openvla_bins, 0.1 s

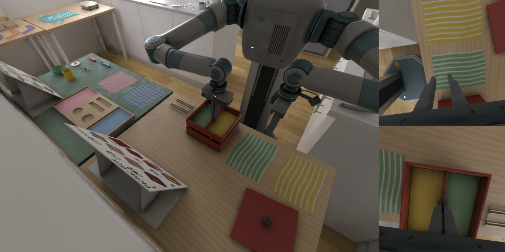R 120 -39 872, 2 67 75, -80 -44 41, 3. L 349 6 764, 2 67 74, -61 60 -52, 32. Base. Camera 722, -3 -66 -75

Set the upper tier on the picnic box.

128 129 128 128 128 128 1 128 128 128 128 128 128 63 128 128 128
